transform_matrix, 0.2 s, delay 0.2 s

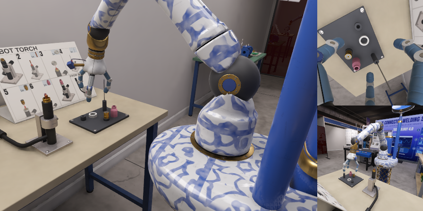R 613 -131 126, 22 -6 -97, 49 -86 16, 100, tips 0 -62 147, 50 29 147, -48 28 146. Camera -16 543 450, 40 -83 -38, -88 -46 7
matrix: 0.843 0.492 0.218 0.613 0.515 -0.856 -0.057 -0.131 0.158 0.160 -0.974 0.126; gripper: 0.100; thumb: 0.000 -0.062 0.147; index: 0.050 0.029 0.147; middle: -0.048 0.028 0.146

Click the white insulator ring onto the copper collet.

matrix: 0.852 0.522 0.021 0.617 0.523 -0.852 -0.011 -0.132 0.012 0.021 -1.000 0.049; gripper: 0.069; thumb: 0.000 -0.049 0.146; index: 0.034 0.019 0.147; middle: -0.032 0.018 0.146
